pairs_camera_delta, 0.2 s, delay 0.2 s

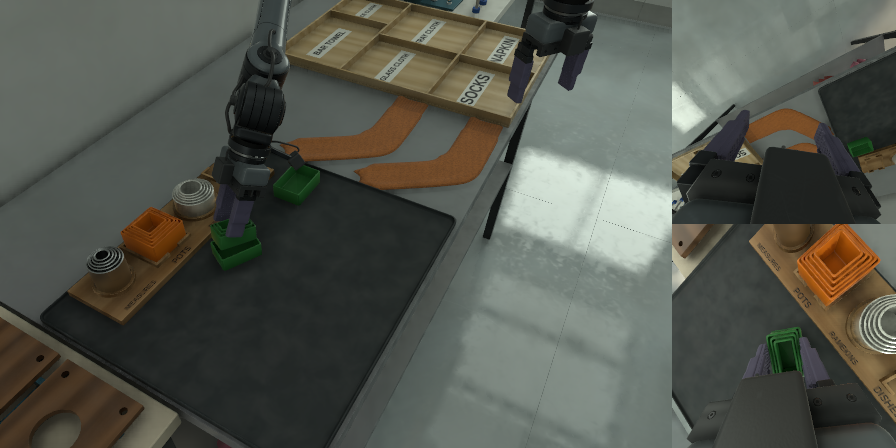R -185 -3 933, -31 86 39, -53 -50 68, 44. L 342 -229 899, 0 71 71, -92 27 -28, 94. Base. Camera 744, 0 -71 -71

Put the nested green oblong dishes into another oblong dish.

R: position x=-1 y=+6 z=+7 rotation rx=+0.0 ry=+0.6 rz=-0.7 grip=-8 | L: position x=+0 y=+0 z=+0 | base forward=+0 left=+0 turn_left=+0.0
